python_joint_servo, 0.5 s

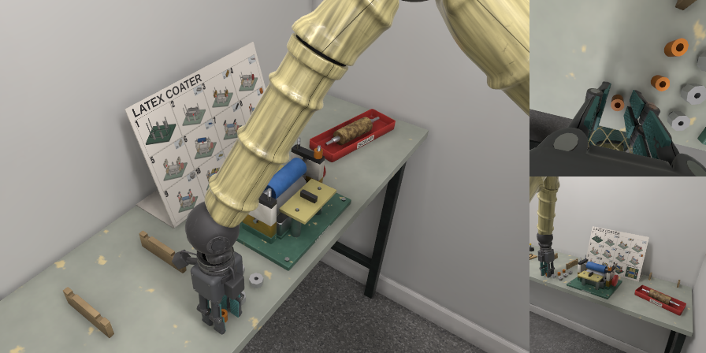R joints 131 1 19 106 -31 -31 55, 706 -68 21, 0 0 -100, -27 -96 1, 35. Torso joints 604. Base. Camera 432 397 792, 29 -72 -63, -93 -37 0
arm.servo_j([2.292, 0.025, 0.332, 1.853, -0.539, -0.540, 0.956])
arm.gripper.move(0.035)
torso.move(0.604)
base.move(0.000, 0.000, 0.000)

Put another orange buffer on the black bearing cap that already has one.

arm.servo_j([2.292, 0.023, 0.332, 1.853, -0.539, -0.539, 0.958])
arm.gripper.move(0.002)
